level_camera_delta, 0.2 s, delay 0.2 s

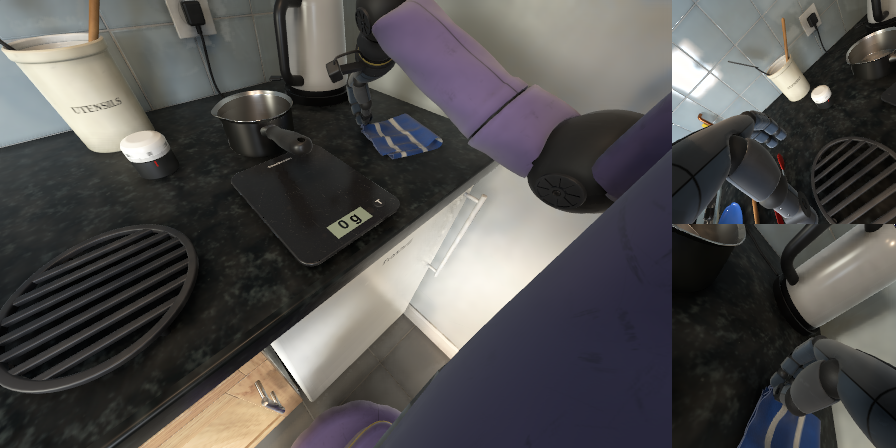R 61 220 492, 23 97 1, -26 6 96, 0, tips 17 38 103, 26 45 105, 7 45 105. L -280 65 93, 0 100 0, 64 0 -77, 83, tips 17 11 104, 26 -92 107, 7 -92 107. Head -40 48. Camera 247, 0 74 67, 100 0 0

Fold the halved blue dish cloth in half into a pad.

R511475494t501507497i500493497m500498499 L500500500500500500500
